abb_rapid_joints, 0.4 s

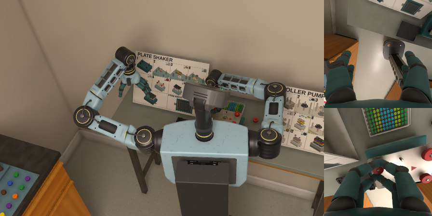R joints 85 15 -95 82 -94 83 6, 488 -16 103, 0 0 -100, -49 -87 0, 0, tips 19 0 127, 19 5 131, -19 0 128, -19 -5 131. L joints 110 77 -79 113 -73 116 -50, 379 347 345, 0 0 -100, 0 -100 0, 112, tips 19 66 131, 19 -66 131, -19 -66 131, -19 66 131. Torso joints 778. Base. Camera -830 -96 1638, 64 17 -75, 12 -98 -12
T_ROB_R: MoveAbsJ [84.9,15.4,-95.4,81.6,-94.0,82.8,6.0], vmax, fine, tool0;
T_ROB_R: g_MoveTo 0.0;
T_ROB_R: Set_thumb [19.3,0.3,126.9];
T_ROB_R: Set_index [18.6,5.2,131.3];
T_ROB_R: Set_middle [-18.6,0.3,127.9];
T_ROB_R: Set_ring [-18.6,-4.7,130.9];
T_ROB_L: MoveAbsJ [109.9,77.4,-79.2,112.7,-73.1,115.8,-50.3], vmax, fine, tool0;
T_ROB_L: g_MoveTo 111.7;
T_ROB_L: Set_thumb [18.6,66.1,131.0];
T_ROB_L: Set_index [18.6,-66.1,131.0];
T_ROB_L: Set_middle [-18.6,-66.1,131.0];
T_ROB_L: Set_ring [-18.6,66.1,131.0];
Set_torso [778.5];
Set_base [0.0,0.0,0.0];

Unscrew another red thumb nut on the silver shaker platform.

T_ROB_R: MoveAbsJ [85.5,15.3,-96.0,81.4,-93.3,82.3,-55.3], vmax, fine, tool0;
T_ROB_R: Set_thumb [18.8,30.2,101.9];
T_ROB_R: Set_index [18.6,-42.0,77.2];
T_ROB_R: Set_middle [-18.6,-40.7,80.9];
T_ROB_R: Set_ring [-18.6,41.3,76.9];
T_ROB_L: MoveAbsJ [109.9,77.3,-79.2,112.6,-73.1,115.8,-50.4], vmax, fine, tool0;
